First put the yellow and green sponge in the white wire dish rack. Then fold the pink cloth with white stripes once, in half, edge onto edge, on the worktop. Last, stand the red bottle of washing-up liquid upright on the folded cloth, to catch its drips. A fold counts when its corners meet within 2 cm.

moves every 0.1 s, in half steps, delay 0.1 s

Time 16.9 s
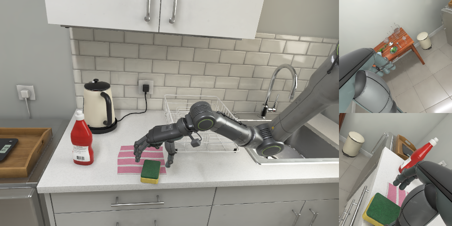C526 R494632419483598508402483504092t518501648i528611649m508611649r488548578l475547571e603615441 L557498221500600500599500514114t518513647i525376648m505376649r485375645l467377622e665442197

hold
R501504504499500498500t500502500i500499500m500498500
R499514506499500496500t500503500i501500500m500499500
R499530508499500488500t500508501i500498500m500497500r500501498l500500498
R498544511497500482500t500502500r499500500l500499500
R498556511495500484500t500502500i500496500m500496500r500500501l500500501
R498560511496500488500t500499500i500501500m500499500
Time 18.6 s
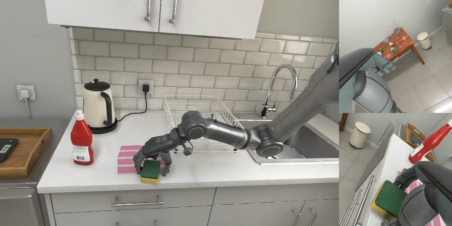C526 R494646421493600505400493505070t518513648i528601649m507601649r488548579l475546571e603615441 L557498221500600500599500514114t518513647i525376648m505376649r485375645l467377622e665442197

Rt500510500i500490500m500489500
Rt500509500i500489500m500489500
Rt500502500i500498500m500498500r500500499
Rt500508499i500496500m500496499r500501497l500500498
Rt501513498i499494499m500494498r500500496l501500497
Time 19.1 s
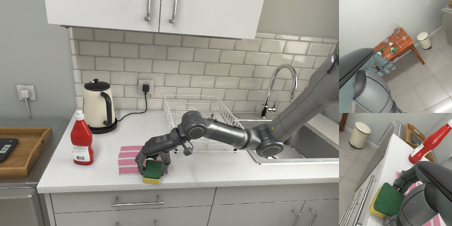C526 R494646421493600505400493505051t518520648i528589650m508588650r488548579l475546571e603615441 L557498221500600500599500514114t518513647i525376648m505376649r485375645l467377622e665442197

hold
Rt501512498i499494499m500494498r500500497l501501497
Ri500494499m500494498r500500497l501500497
Rt500510498m500494499r500500497l500500497
Rr500501497l500500497
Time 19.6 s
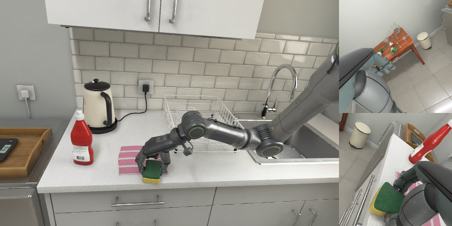C526 R494646421493600505400493505043t518526648i528587649m508586648r488548574l475547567e603615441 L557498221500600500599500514114t518513647i525376648m505376649r485375645l467377622e665442197

Rr500501497l500501497
Rt501509499i499495499m499495499r500501497l500501497
R503496500t501509499r500501497
R507488502501502502500l500501498
R515476506504504505500t500510499i500495500m500495499r499501498
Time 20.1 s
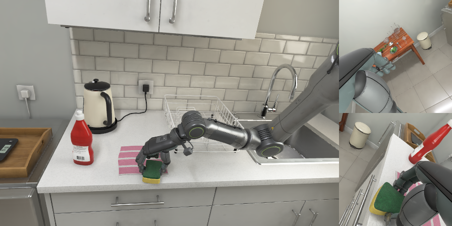C526 R494646421493600505400493505040t518527648i528586649m507584649r489549569l475548562e603615441 L557498221500600500599500514114t518513647i525376648m505376649r485375645l467377622e665442197

R530454513508510507500r499502499l500501499
R543430518510516510500t500510498i500494499m500494499l500501499
R557404522512522513500r500502499
R568388527515528516500t500507499i500495499m500495499r500501499
R574380535518530517500t500505499i500497500m500497499r500500501l501500501
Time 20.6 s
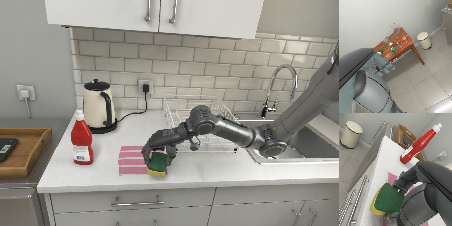C526 R499636423489599510401488511037t518528648i528584649m507583649r488551567l474550560e607616442 L557498221500600500599500514114t518513647i525376648m505376649r485375645l467377622e665442197

R574378545518532517500t500504499r500499502l501499502
R570386563519528516500i500498500r500499503l501499503
R561396582521526514500t500505499m500497499r500499503l501499503
R550416603523518510500t501507499r500499503l501499503
R540432620524512509500t501509499i499496499m500496499r500499501l500500501
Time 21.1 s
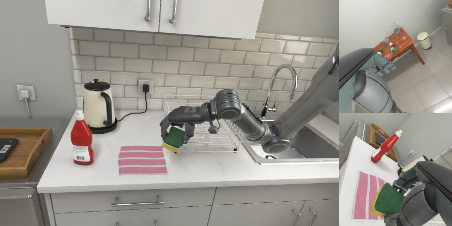C526 R512613433480595525408474528042t517525648i529585650m508584649r488550570l475548563e611614448 L557498221500600500599500514114t518513647i525376648m505376649r485375645l467377622e665442197

R533448633523508508500t501511499i499495499m500495499r500500499l500501499
R531458637522506506500r500501497l500501498
R538468637521508504500l500501498
R551476632520510503500t500507499i500496499
R571488622513516498500t500506499i500497499m500497499l501500500
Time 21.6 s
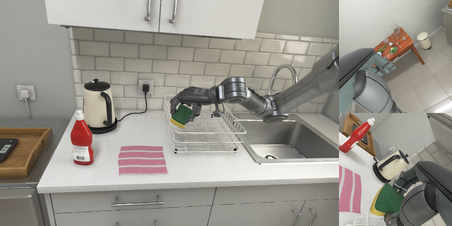C526 R519603459478589540411464529039t518527648i528584649m508583649r488550569l474549563e620593478 L557498222500600500599500514114t518513647i525376648m505376649r485375645l467377622e665442197

R589498611506522491500t500505499r500499502l501499502
R603508597499528488500t500504499i500498500r500499503l501499503
R614516585495530486500r500499504l500499503
R620522577494532485500t500508499i499497500
R622526573494532485500t501511498i499495499m499495499r499500500
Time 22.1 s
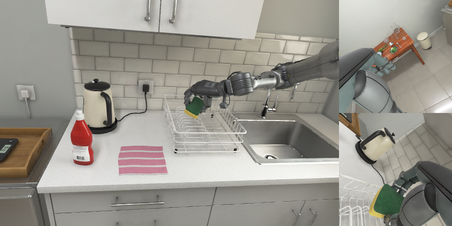C526 R536603481488588546415467541043t518524648i529585649m508584649r488549572l475548565e634563499 L557498222500600500599500514114t518513647i525376648m505376649r485375645l467377622e665442197

R623532567492532483500t501512498r500501497l501501498
R620540560491532484500l501501497
R604556539483520488500t501510499r500501497
R586572518472508493500t500509499
R564588495462496499500t500508499l500500499
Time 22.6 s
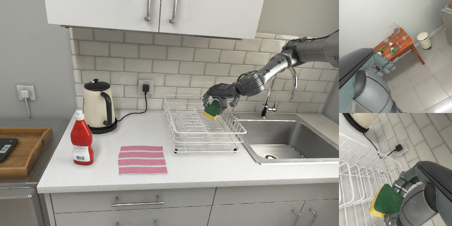C526 R560611494505591541422478559039t518526648i528584649m507583649r488550570l475549563e642538506 L557498222500600500599500514114t518513647i525376648m505376649r485375645l467377622e665442197

R546594481458490501500t500506499i500497500m500496499
R530588477465490504500t500505499m500497499r500499501l500500501
R520576480472492503500r500499502l500499502
R514566485t500505499i500498499m500498499r500499503l501499503
R508560491t500505499r500499504l501499503
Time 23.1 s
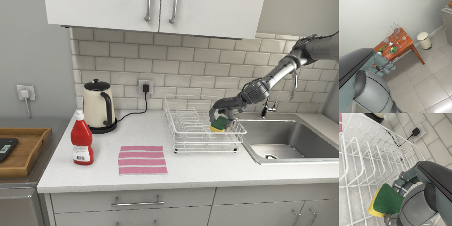C526 R569628491504598519420492559041t518525648i528585650m507584649r488549570l474548563e654537504 L557498222500600500599500514114t518513647i525376648m505376649r485375645l467377622e665442197

R505552494i500497499m500497499l501499503
R502544496t501510499i499495500m500495499r500500501l500500501
R503528498t501515498i499493499m500493498r500501497l500501498
hold
Rt501512498r500501497l501501497
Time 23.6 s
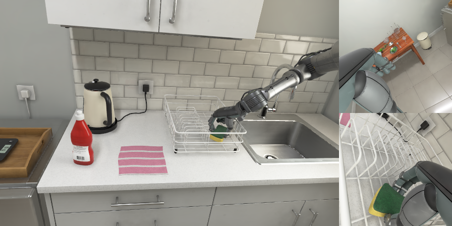C526 R569639489504599515419494558040t518526648i528584650m508584649r488549573l474548566e661551498 L557498222500600500599500514114t518513647i525376648m505376649r485375645l467377622e665442197

Rt501508498i500496499m500496499r500501497l500501497
Rt500506499i500497500
Rt500504500i500498500m500497500r499500500l501500500
Rt500504500i500498500m500498500r500499502l501499502
Rr500499503l501499503
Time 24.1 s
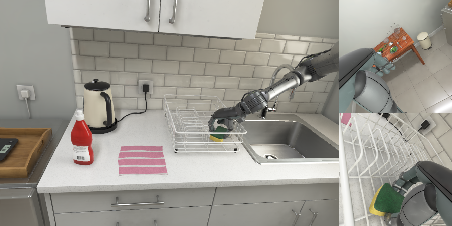C526 R570640489503599515419494558040t518526648i528584650m508583649r488550569l474549562e662552498 L557498222500600500599500514114t518513647i525376648m505376649r485375645l467377622e665442197

R500498497t501506499r500499503l500499503
Rr500499503l500499503
Rt500506499i500498499r500499503l500499503
Rt500506499r500500503
Rr500500502l500500502
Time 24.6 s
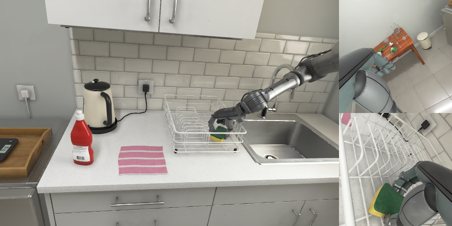C526 R569639489503599515419494558043t518523649i529585650m508584650r488548574l474547567e662553498 L557498222500600500599500514114t518513647i525376648m505376649r485375645l467377622e665442197

hold
Rt501510499i499495500m500495499l501500500
Rt501512498m500494498r500501497l501501497
Rt501510499i499497500m500497499r500500498l501500498
Rt500499500i500506500m500506500r500500501l500500501
Rt500488500i500515500m499516500l500499503
